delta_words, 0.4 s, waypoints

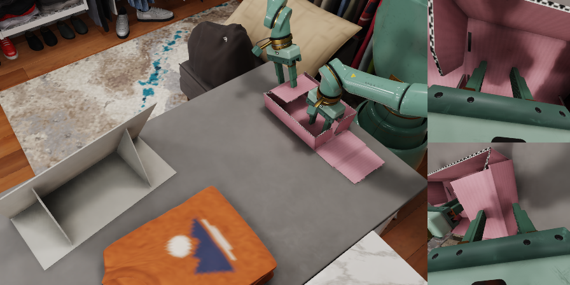R 236 845 929, 23 91 -35, -51 41 76, 51. L 327 910 795, -1 100 -1, -56 0 83, 44. Base. Camera 925, 0 78 62, 100 0 0

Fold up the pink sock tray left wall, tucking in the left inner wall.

R left 4 down 6 away 2 tipnear 2 tipright 1 close 9 L down 5 ccw 1 open 1 B500500500
